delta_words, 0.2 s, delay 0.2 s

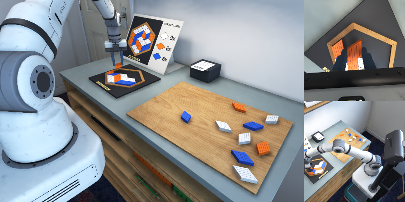R -193 394 994, 0 100 -1, 99 0 17, 33. Base. Camera 466, -1 54 84, 100 2 0

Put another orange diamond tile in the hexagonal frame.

R left 16 down 18 away 13 ccw 2 close 3 B500500500
